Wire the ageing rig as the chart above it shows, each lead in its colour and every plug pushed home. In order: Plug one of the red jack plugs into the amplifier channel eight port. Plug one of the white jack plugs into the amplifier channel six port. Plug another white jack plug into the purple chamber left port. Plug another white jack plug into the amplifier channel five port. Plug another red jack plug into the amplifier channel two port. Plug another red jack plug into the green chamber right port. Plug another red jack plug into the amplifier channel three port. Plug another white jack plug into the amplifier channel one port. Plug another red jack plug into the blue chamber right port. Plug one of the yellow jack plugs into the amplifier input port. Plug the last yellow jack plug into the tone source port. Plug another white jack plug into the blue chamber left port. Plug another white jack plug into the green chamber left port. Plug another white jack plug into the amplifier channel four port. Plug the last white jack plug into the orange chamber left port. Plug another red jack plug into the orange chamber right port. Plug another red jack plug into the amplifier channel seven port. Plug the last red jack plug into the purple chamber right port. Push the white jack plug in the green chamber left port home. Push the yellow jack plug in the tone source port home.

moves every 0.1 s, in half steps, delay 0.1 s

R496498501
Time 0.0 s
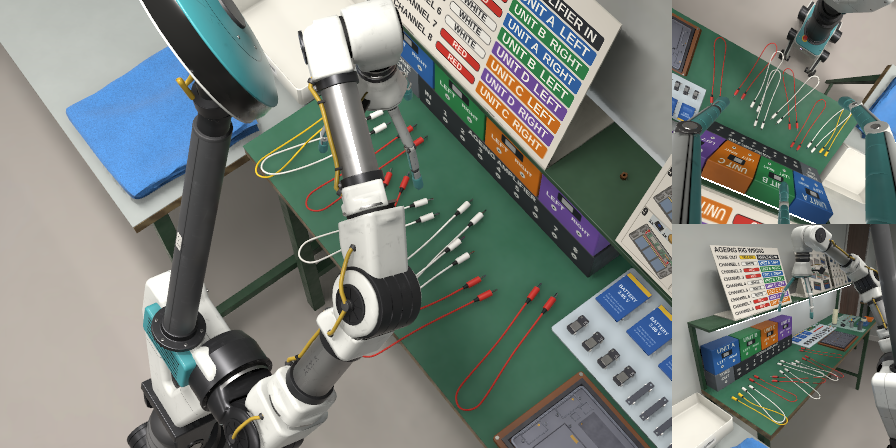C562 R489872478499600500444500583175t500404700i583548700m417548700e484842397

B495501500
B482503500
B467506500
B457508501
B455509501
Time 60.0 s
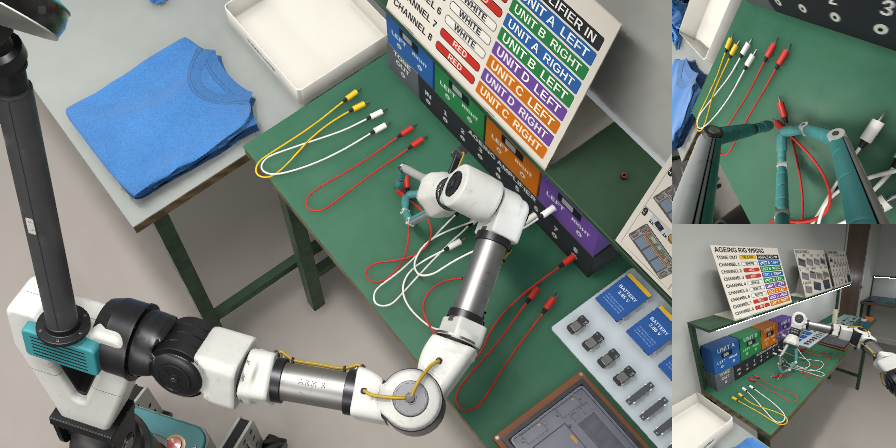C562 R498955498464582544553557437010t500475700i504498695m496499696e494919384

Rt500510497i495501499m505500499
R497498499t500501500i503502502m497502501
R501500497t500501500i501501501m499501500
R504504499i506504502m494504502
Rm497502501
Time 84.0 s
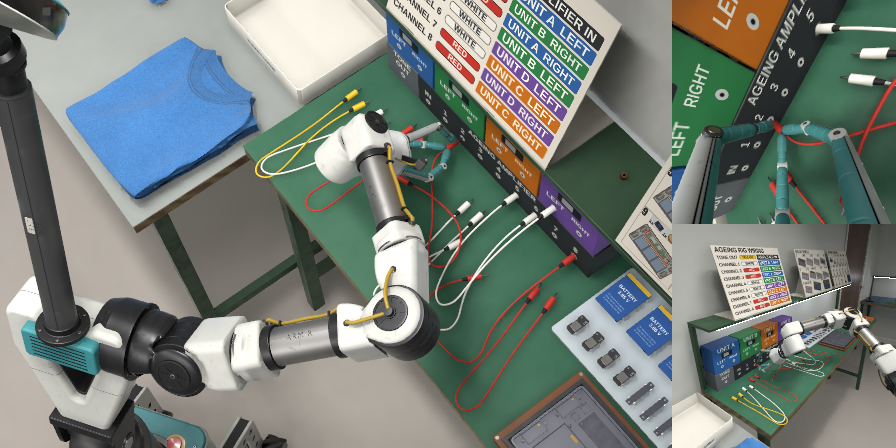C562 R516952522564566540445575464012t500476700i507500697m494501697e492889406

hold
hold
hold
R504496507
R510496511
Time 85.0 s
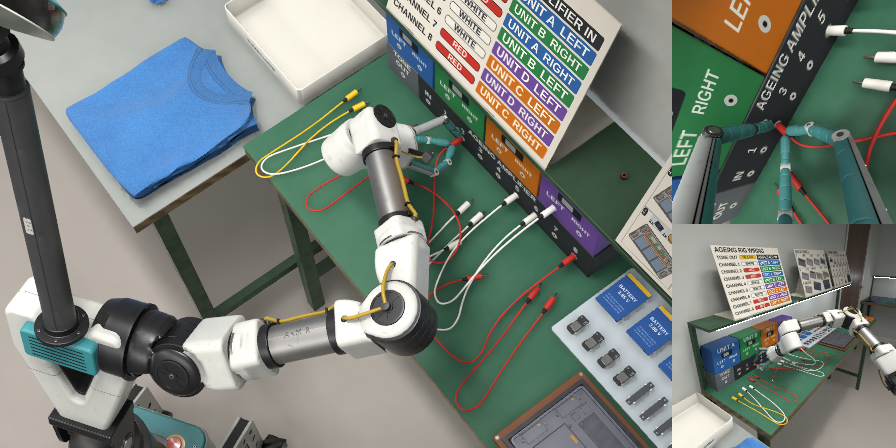C562 R520951524563566540445575464016t500476700i508506697m494507698e491888408

R511494507i484490493m515490494
R502502499t500498500i483488493m514488494
R494506494i483490494m514490494
R492506494i483492494m515491494
hold
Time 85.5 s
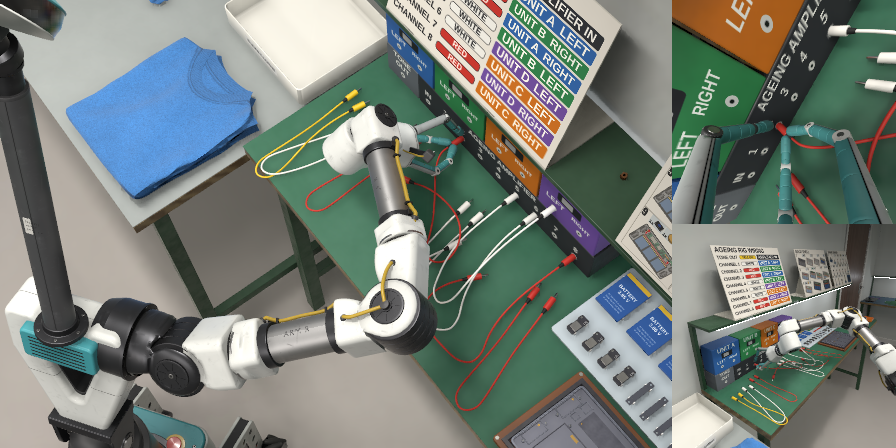C562 R520951524564566540445575464015t500475699i508505698m494505697e491888408

R497498499
hold
hold
Rt500505500i503503502m496502502
R497494497t500511500
R486484490500498500500t500503499i498500500m501499500
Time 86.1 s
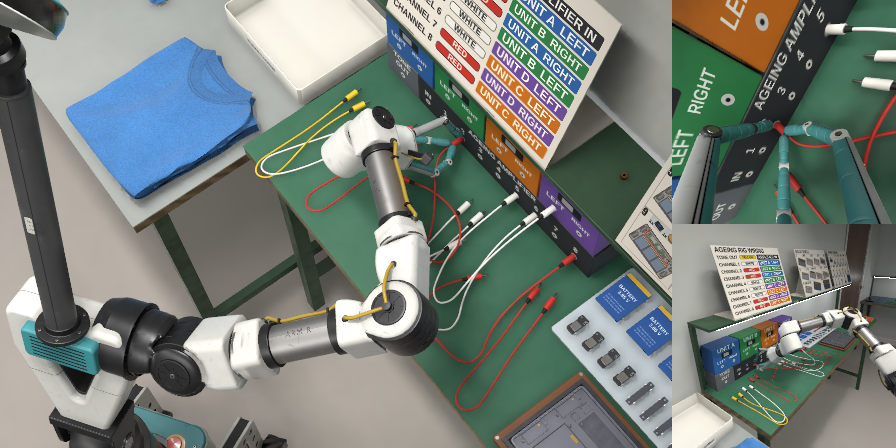C562 R519951524564565540445576464014t500476699i508503698m494504698e491888408

R474472479500492500500t500512495i481490492m518489492
R472468473500480500500t500525489i467481482m532481482
R479472473500468500500t500527489i469483482m530483482
R489482474498460501500t500494504i508508503m492509503
R493486473498456501500t500494505
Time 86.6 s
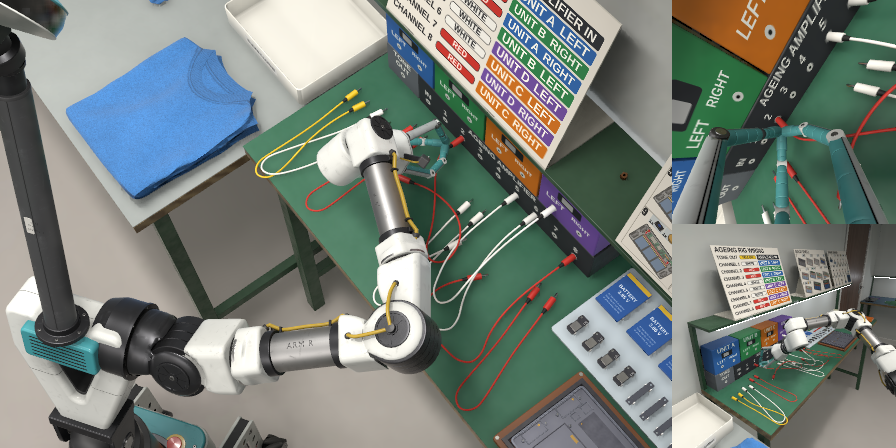C562 R515947521560565547449576459000t500491695i504499696m497499696e493893399

R495488472498454501500t500495504
R497492472498454501500
R497496473499454498500t500501500
R497496473499454498500
R497498473500456500500
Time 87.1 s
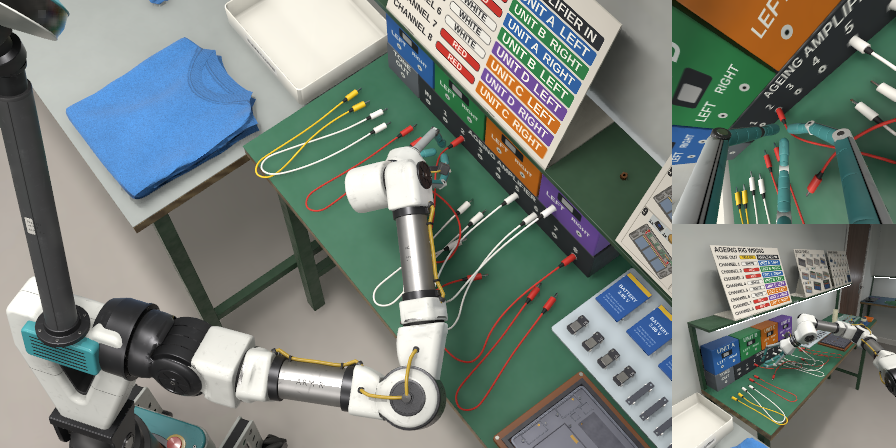C562 R513945516540567563466574442014t500486699i512506699m489507699e494918384

R497498473498456501500e489574472
R498500475498456501500e489556478
R497498478497454499500
R497496480499454498500
R497496480500454500500
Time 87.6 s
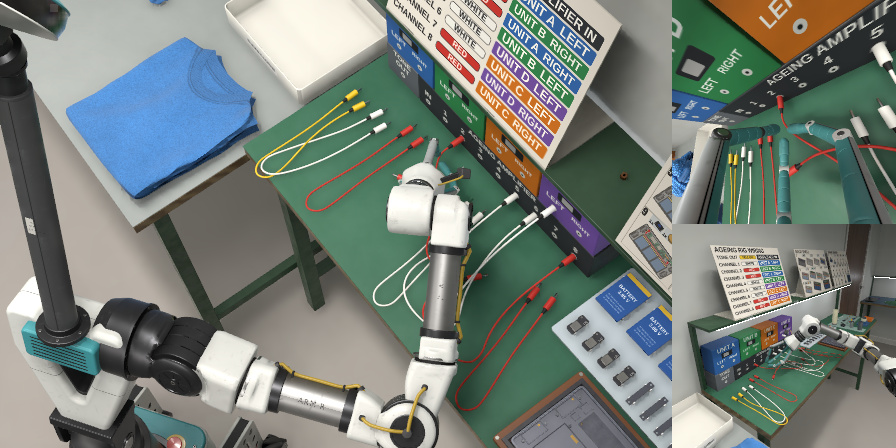C562 R512946511518568571485574434014t500487699i512506699m489507699e492934378

R499498479498456501500
R499498477498456501500
R499498477498454501500
R499498477500454500500
R499498477500456500500
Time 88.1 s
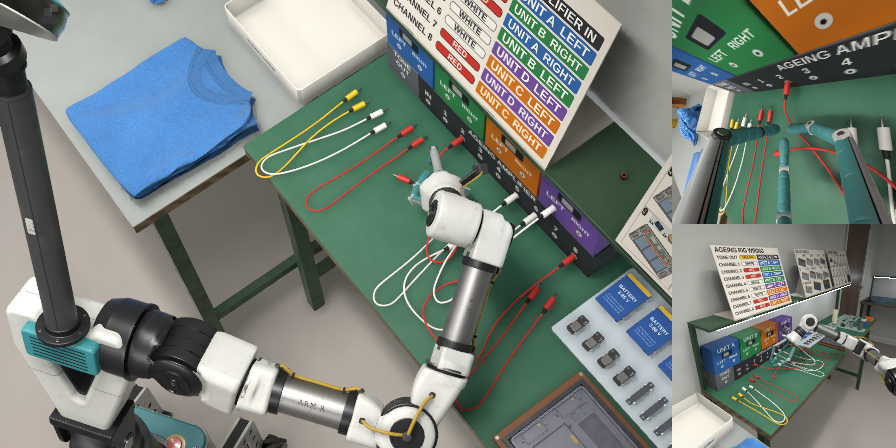C562 R510946506490569572511573432014t500487699i512506699m488507699e492936378

R499498477500456500500
R499498477497456499500
R496500476497456499500
R496498474498460501500
R494500475500468500500
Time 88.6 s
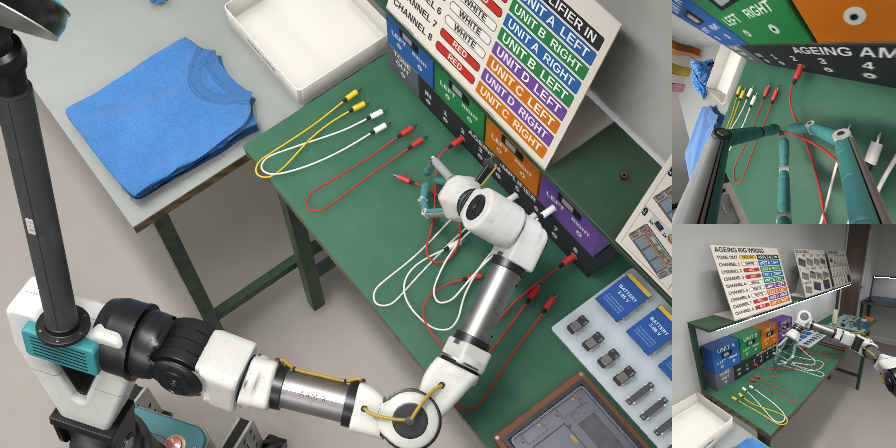C562 R509947501466569564534572440014t500487699i512506699m489507699e493928381

R496498480500480500500
hold
hold
hold
hold
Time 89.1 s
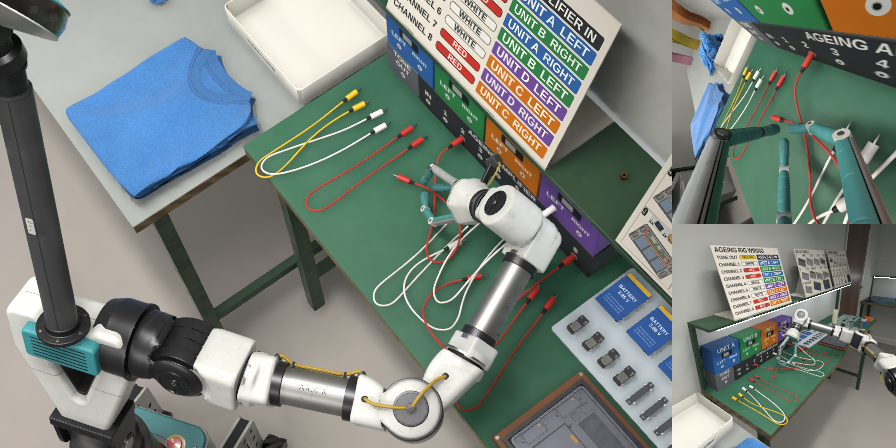C562 R508947497457569558542572445014t500487699i512506699m489507699e494924382

hold
hold
R495498497
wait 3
R480504517
R466514539503498501500
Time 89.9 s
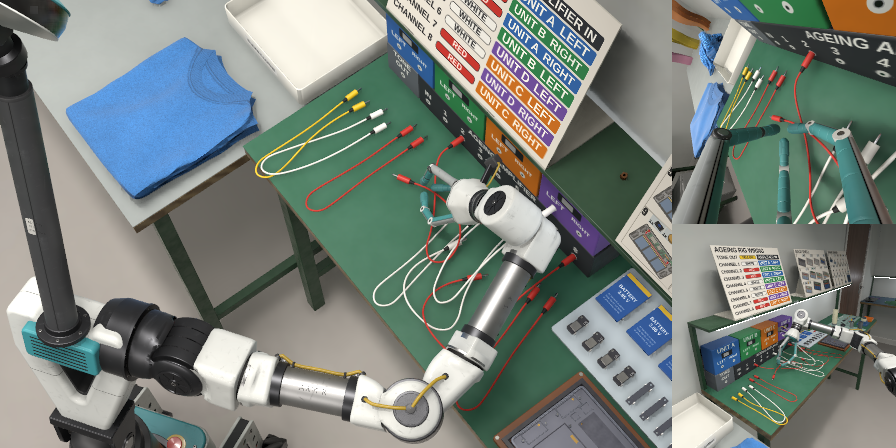C562 R507947497457569558542572445014t500487699i512506699m489507699e494924382

R458526552503498503500
R461534549505500503500
R472538535
R480534517503502501500
R482522497503504501500
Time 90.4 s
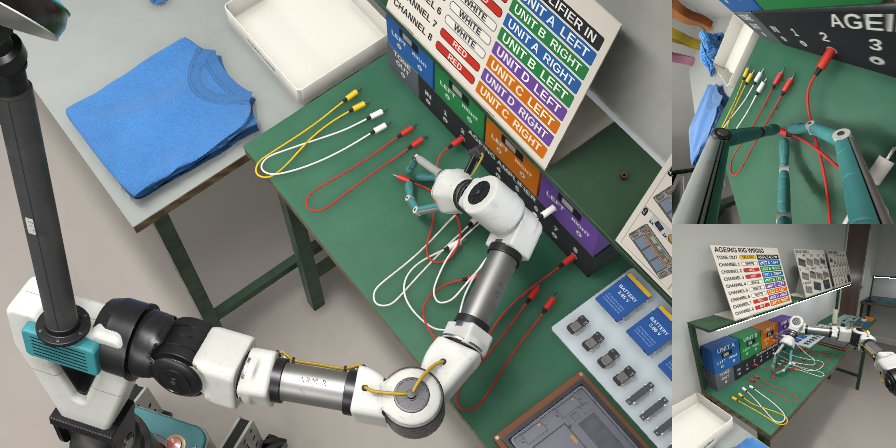C562 R500954508456568559542574447014t500487699i512506699m488507699e494919384

R478510484503508501500
R472502478503512501500
R469498477503516501500
R468496475503516503500
R470496474503518503500
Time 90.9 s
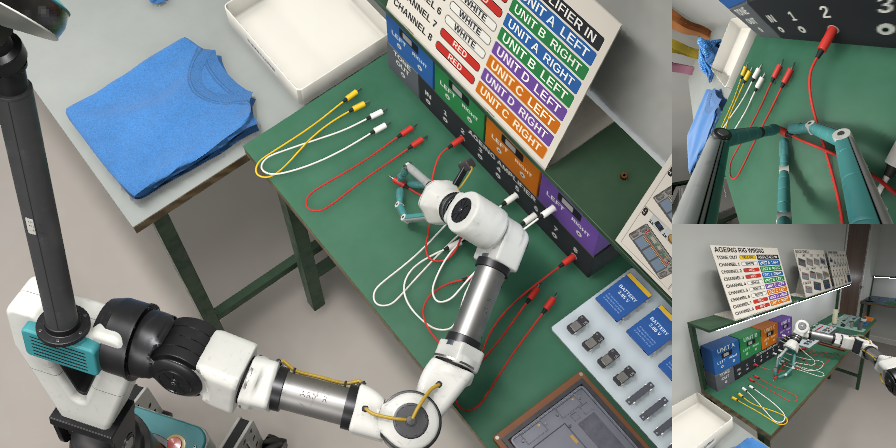C562 R496956505460566564537575445014t500487699i512506699m488507699e493932380

R471498476503514501500
R474498479503512501500
R486496490500506500500i500501500
R497498499
hold
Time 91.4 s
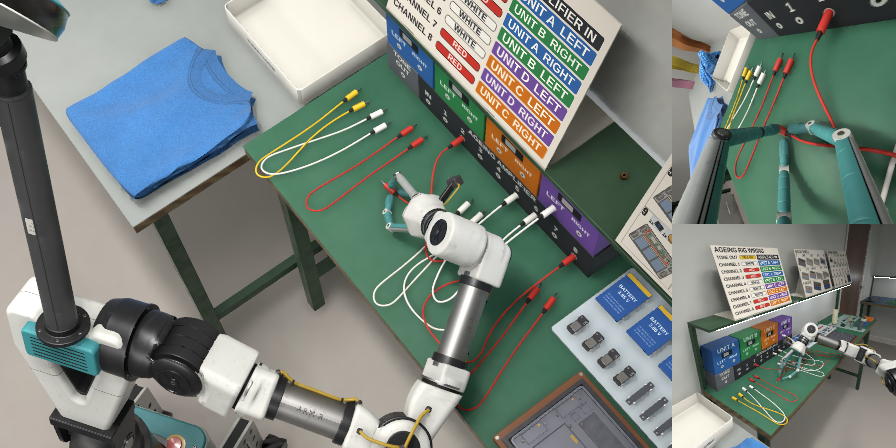C562 R492956501465564568530577443014t500487699i512506699m488507699e488946375

hold
R499496498
hold
hold
hold
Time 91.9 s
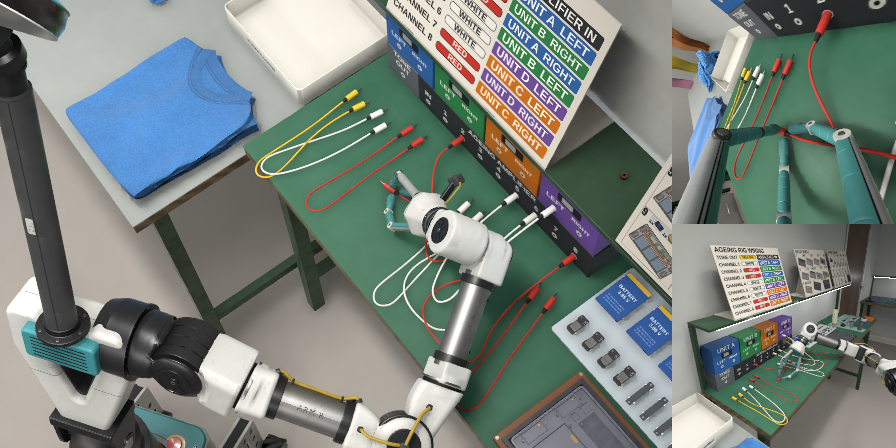C562 R492956502465565568530576443014t500487699i512507699m488507699e489945375

hold
R497496499
R498496501
hold
hold
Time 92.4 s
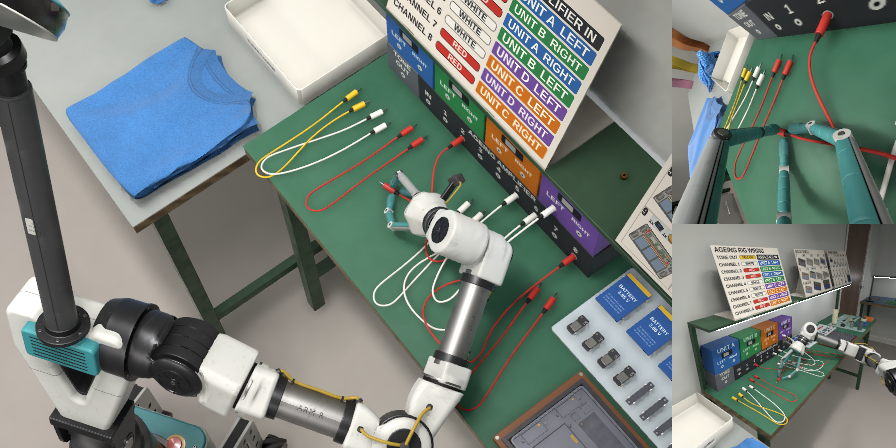C562 R492956502465565568530576443014t500487699i512507699m488507699e489945375

hold
hold
R498496501499484498500
R499496504497468499500
R503496508497458497500
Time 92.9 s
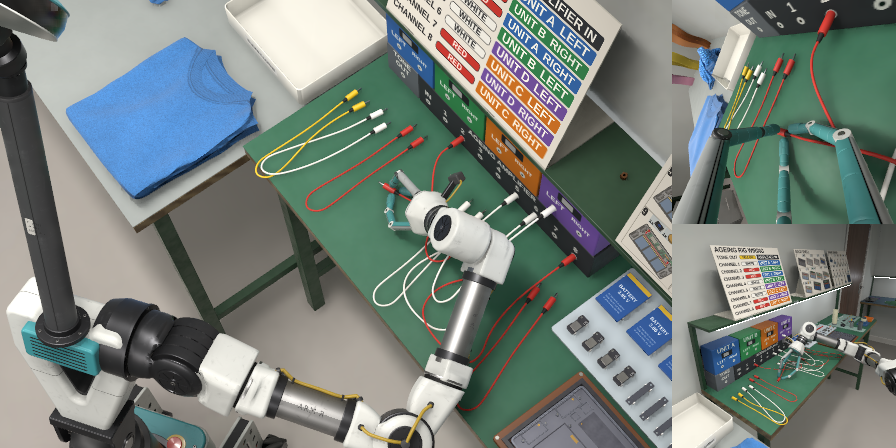C562 R492956502462565566534576444014t500487699i512507699m488507699e489944376

R502496506497456497500
R503496503496456495500
R502496506496460495500
R502500506499472496500
R497506503
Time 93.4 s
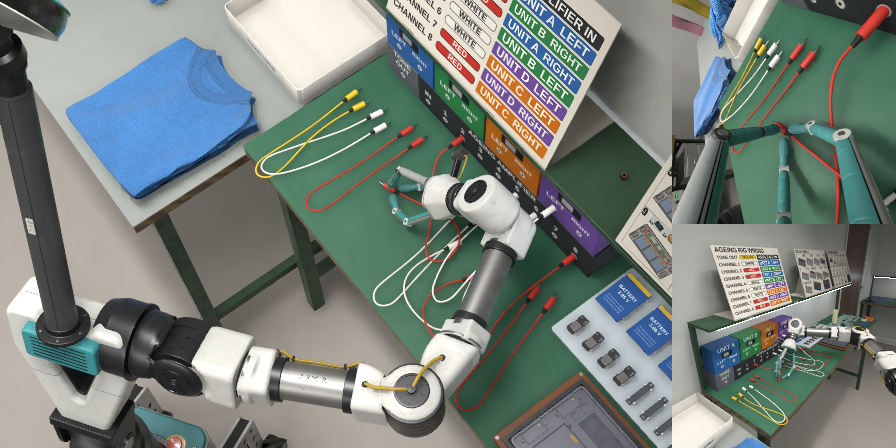C562 R492956502446568549551573455014t500487699i512507699m489507699e494918385

hold
R495504497500500500500i500501501m500501501
hold
hold
Ri500503501m499503501
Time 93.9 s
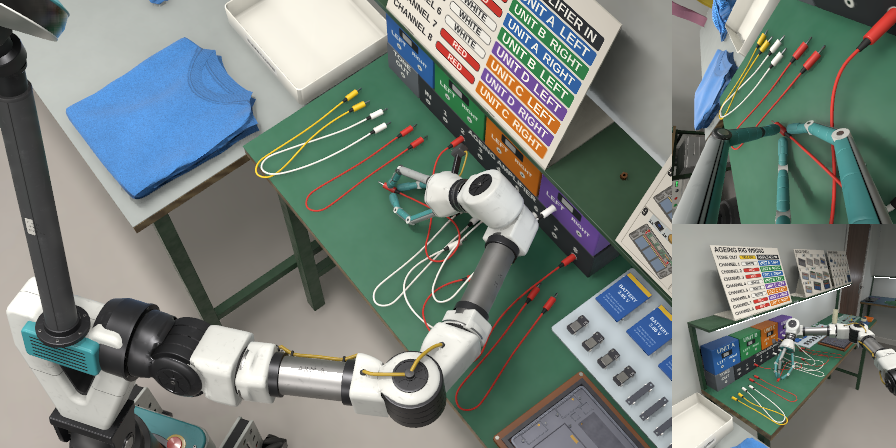C562 R492957503443568546554573459012t500487699i511505699m489505699e495912387

hold
Rt500489500i487494495m513494495
Ri478489490m523489490
Ri480491491m520491491
Ri482496493m517496493
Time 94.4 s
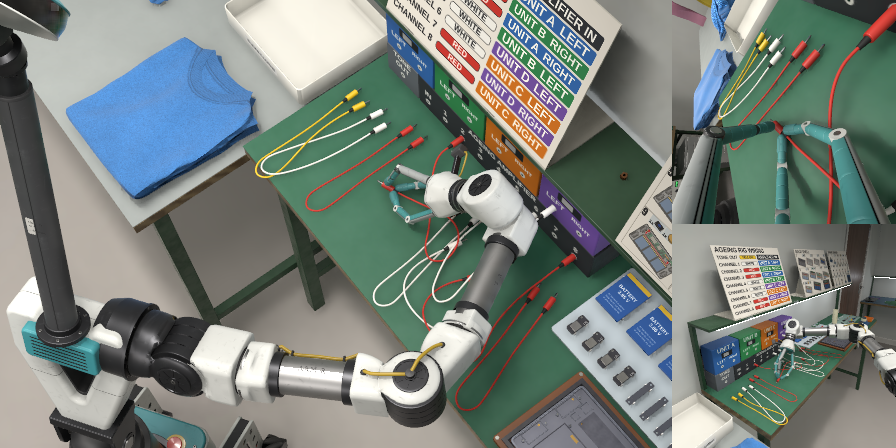C562 R492958503443568546554573458012t500477699i507499697m493499697e495912387

Ri484501495m515500495
hold
hold
hold
hold
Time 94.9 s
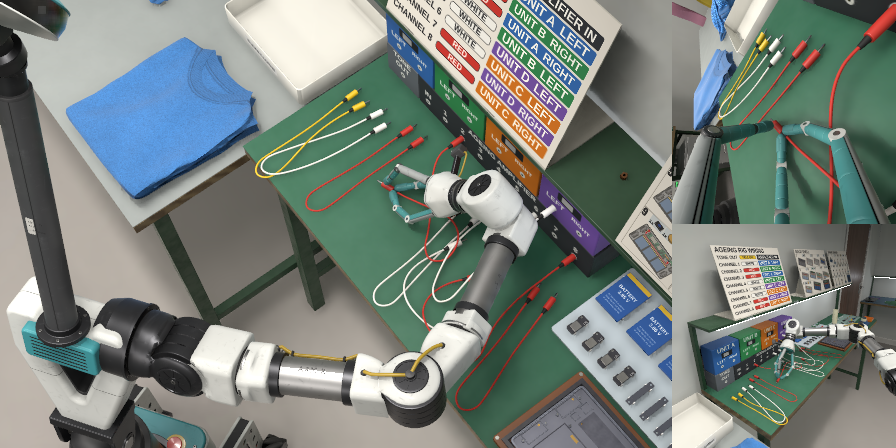C562 R492958503443568546554573458013t500476699i507500697m493500697e495913387

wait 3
R497498497
hold
hold
R499480496500506500500
R499464496500514500500
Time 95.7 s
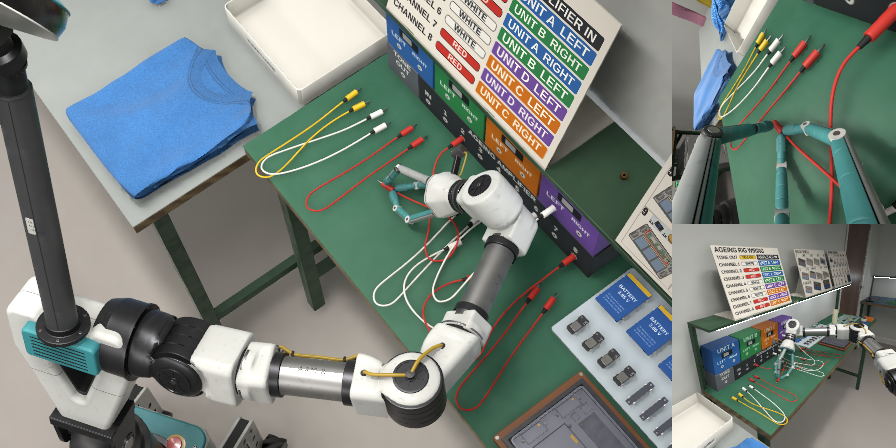C562 R492958503443568546554573458013t500476699i507500697m493500697e495913387

R501456496500524500500
R503462497500534500500
R504468501500542500500
R505472503500544500500
R505474503500546500500
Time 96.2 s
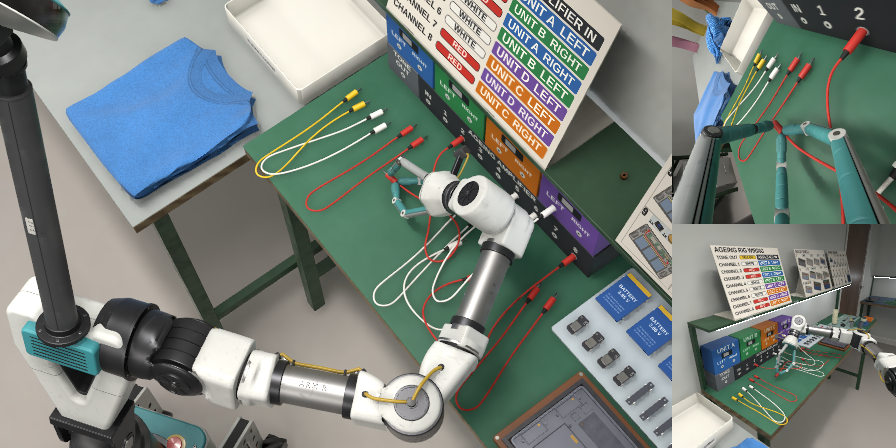C562 R493951503451568555546573450013t500476699i507500697m493500697e494925383

R505476503500546500500
R505478503500546500500
R505478503500544500500
R504480505500544500500
R504480505500544500500
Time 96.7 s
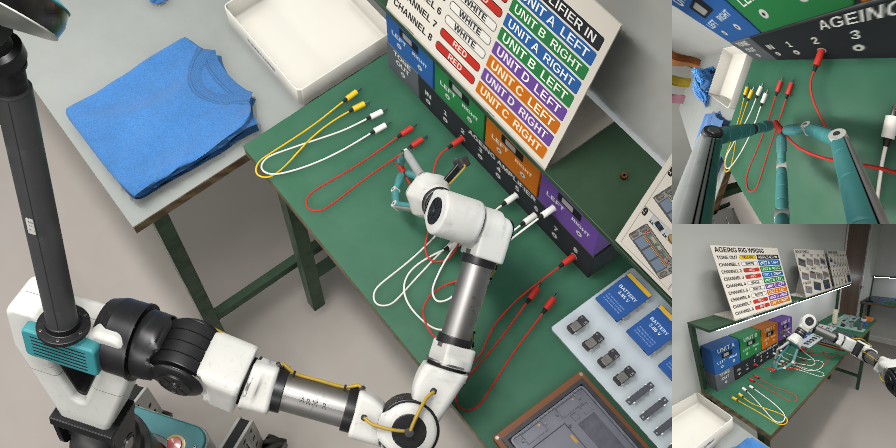C562 R497946505476568569524573436012t500476699i507500697m493500697e492939380

R504480505500546500500
R504478505500546500500
R504478505500546500500
R503478508499544498500
R503478508499544498500
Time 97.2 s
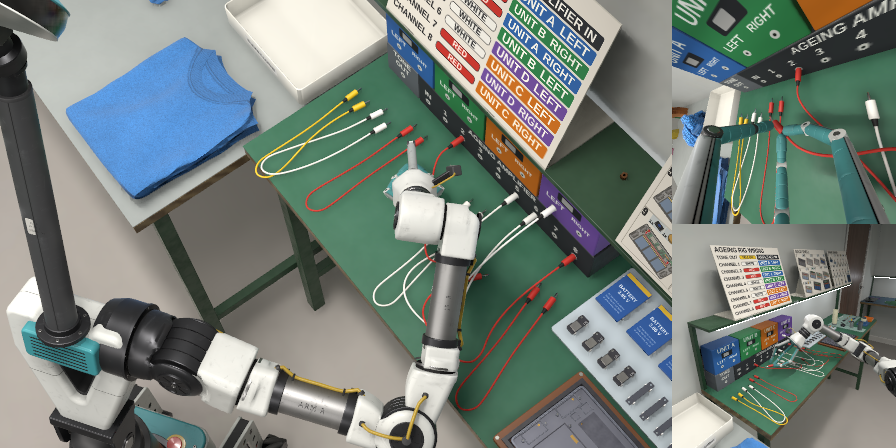C562 R500942507501568573500573432012t500476699i506501697m493500697e491940379

R503478508500544500500
R503480508500546500500
R503480509500546500500
R506478511500546500500
R506478511500546500500
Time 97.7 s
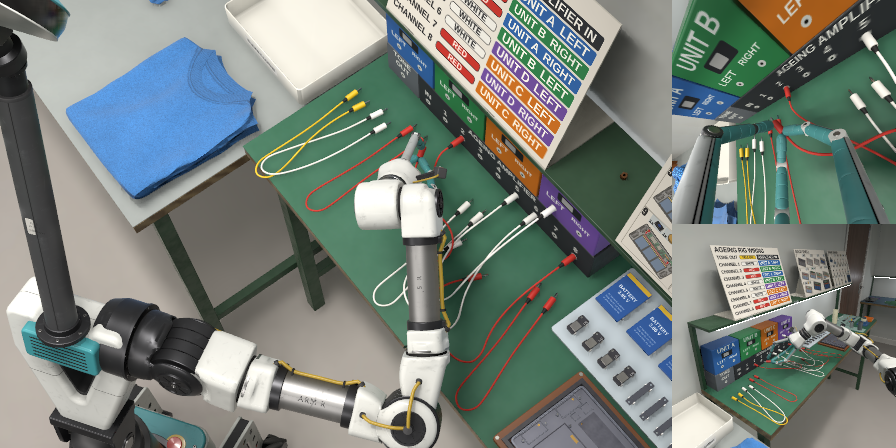C562 R503939509524568569479573435012t500476699i506501697m493500697e493929380

R508478510500544500500
R508478510500544500500
R509478514500546500500e494392540
R511478515500546500500
R515476520500542500500
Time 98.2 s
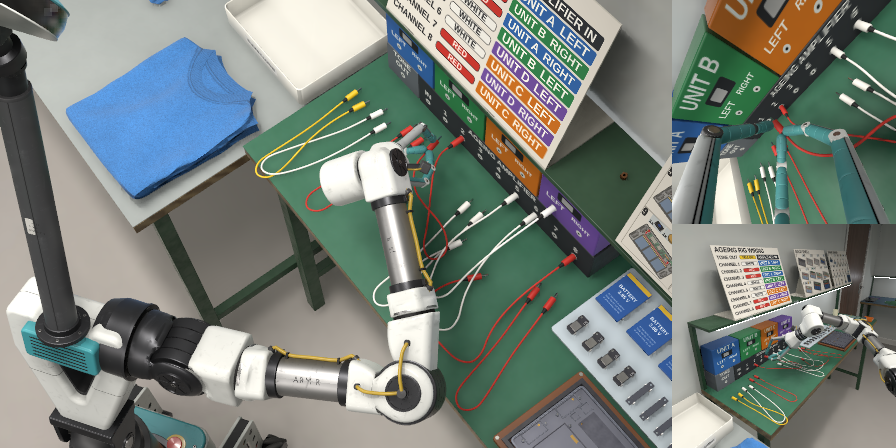C562 R507935510546569556458573446012t500476699i506501697m493500697e493905387

R522478522500536500500
R529482524502522499500
R531488523
R523492513
hold
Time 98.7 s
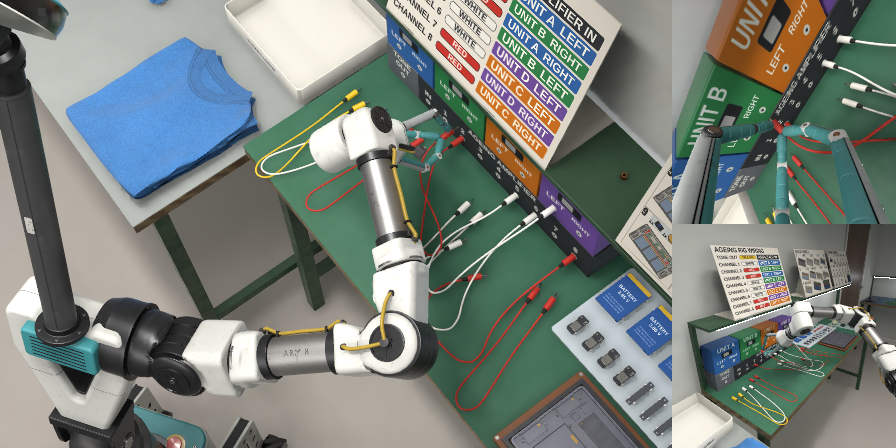C562 R514931515559568542445573460011t500476699i505501697m494500697e490888397

R500496500499500498500
hold
hold
R504496501497496505500
R510494505494494508500
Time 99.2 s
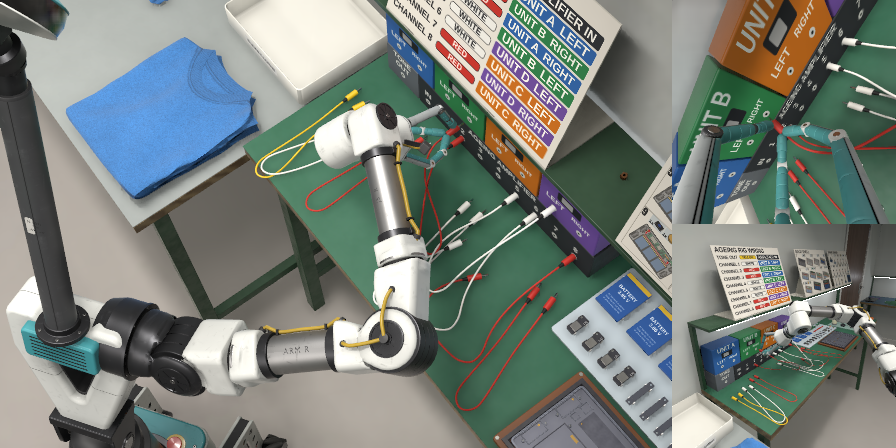C562 R516930516560568542445573460011t500476699i505501697m494500697e490887398

R515494508
R512496511497496503500
R509496508
R506496504
R505496503
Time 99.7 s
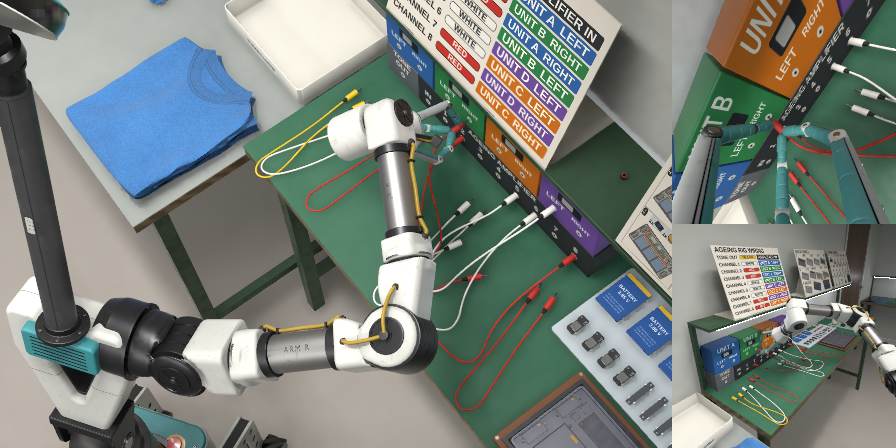C562 R519930518556572542443570456011t500476699i505501697m494500697e490887399

R505494503502500499500
R505494503503500497500
R503496503505500496500
R503498503504500494500
R503498501504500494500
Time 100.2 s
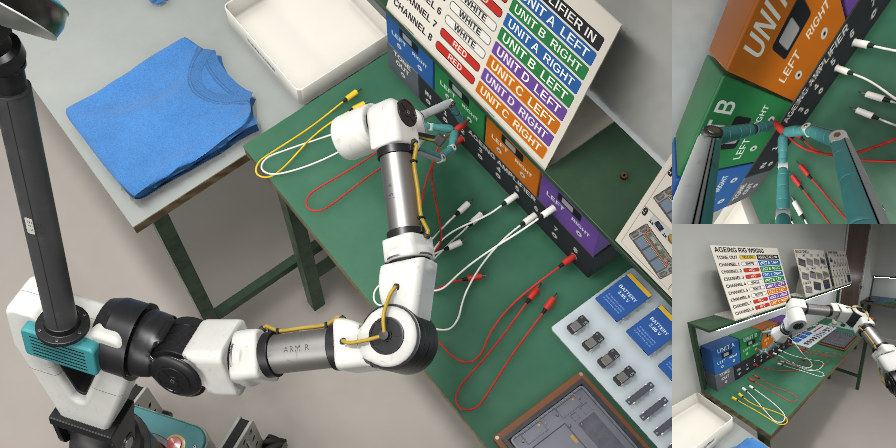C562 R520930518556571542444570456012t500476699i505502697m494502697e490887399

hold
hold
hold
R501494502
R501492502501502497500
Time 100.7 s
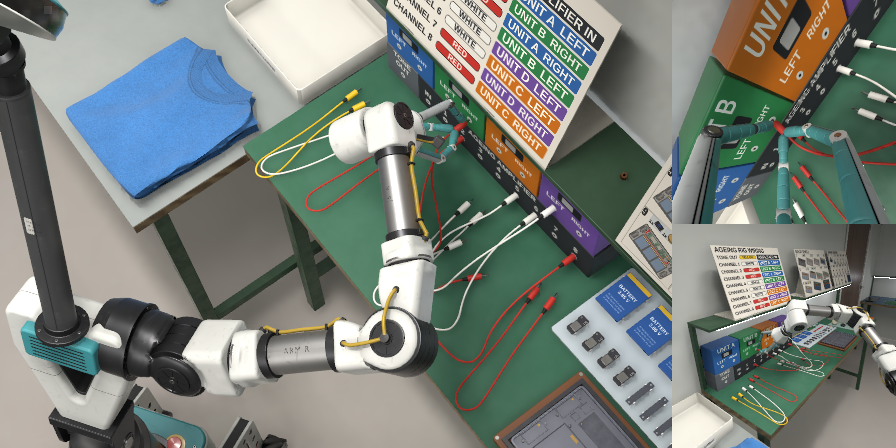C562 R520930519558569544446572458012t500476699i505504697m494503697e491888398

R506490506
R511490509
R514488510
R516490511
R520490515
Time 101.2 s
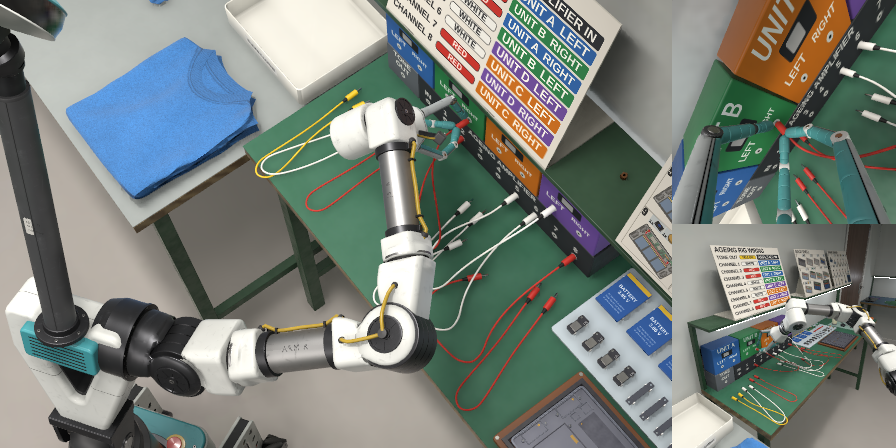C562 R521928520558569544446573458014t500476699i505506697m493505698e490887399

R520490515
R515492512i486491494
R511494507i485488493m514489493
R502502499i485489494m515489494
R494506494t500499501
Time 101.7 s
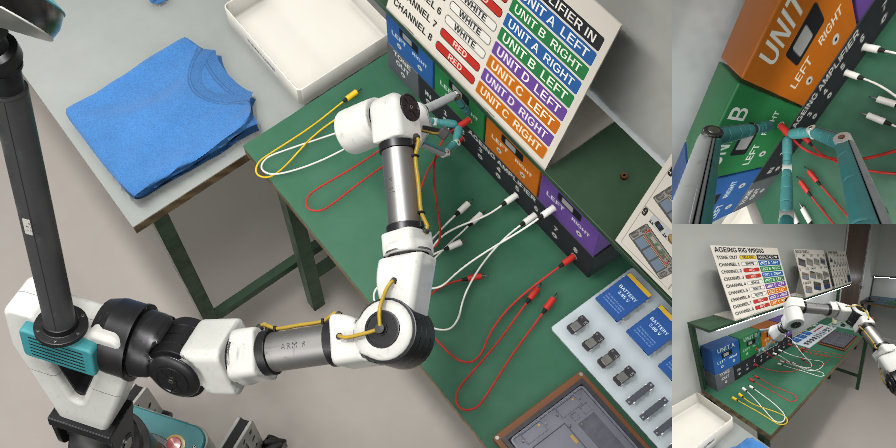C562 R523927521558569543445572458018t500476699i506510698m494509698e490885401

R493506492m515490494
hold
hold
hold
Rt500505499i505502502m497503502
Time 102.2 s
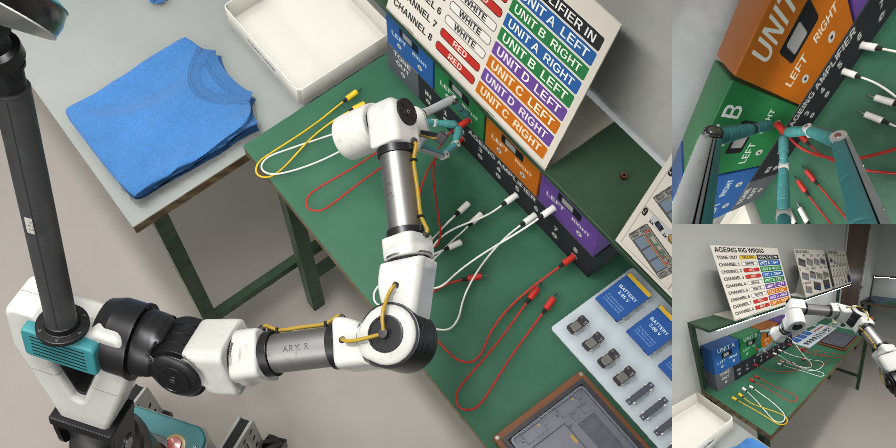C562 R522929520558568544446573458013t500475700i505504697m493503698e490887399

R496494499t500507499
R484482491
R465472482t500505500
R433470482t500504500
R406482489501500497500t500504500e492478507
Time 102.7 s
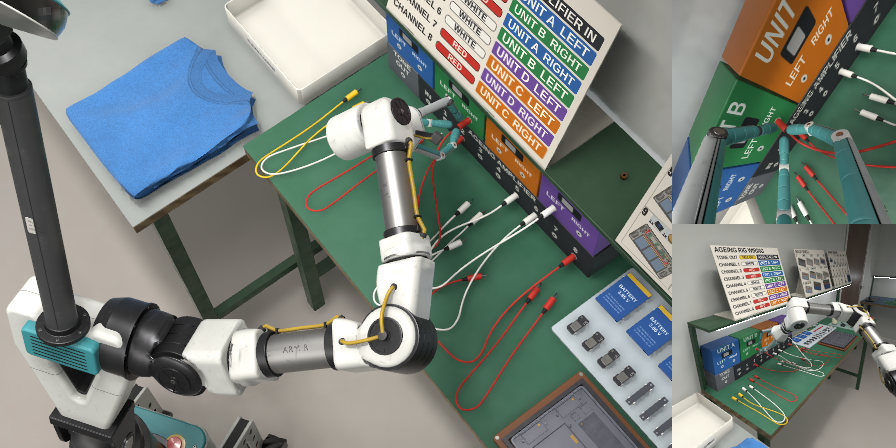C562 R520927519559568544446573458014t500482699i510506699m491506700e490886398

R388508499501502497500i502501500m498501500e490472527
R387534504503502495500
R397558507503504497500
R413572506503502497500
R438582504501502497500
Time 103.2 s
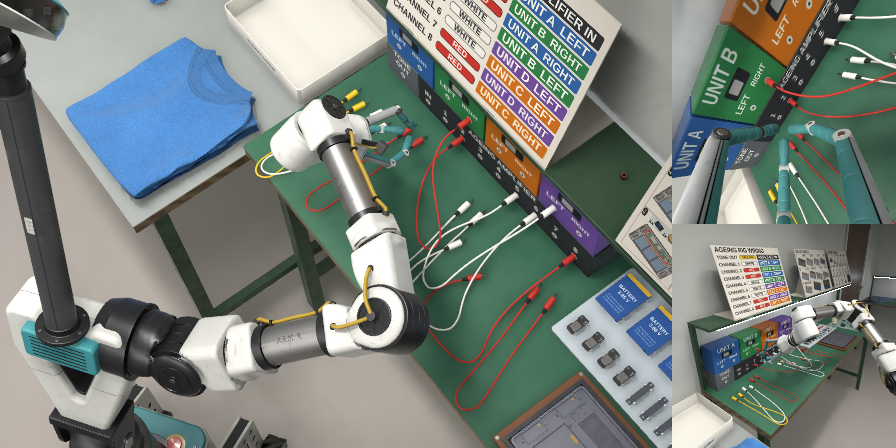C562 R496932519561565544448576461014t500486699i512507699m489507700e487879404

R461582503
R477570501
R485554499
R489530499
R493510498
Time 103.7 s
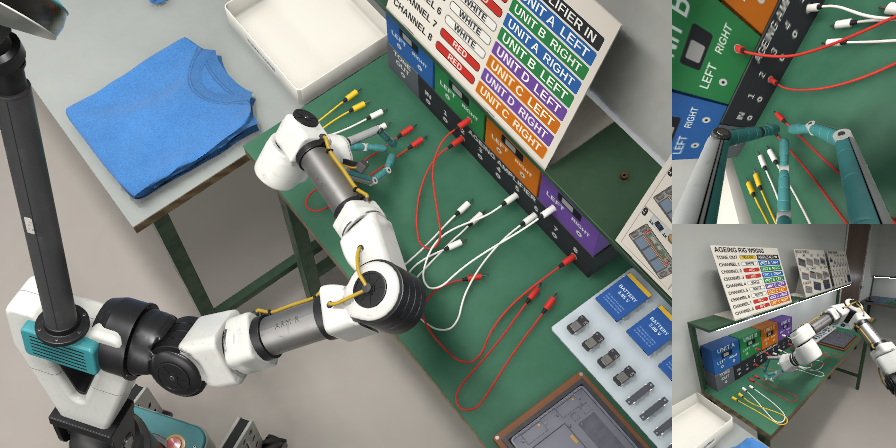C562 R489947520562565544448576461014t500486699i512507699m489507700e486877412

hold
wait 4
R498496501
hold
hold
hold
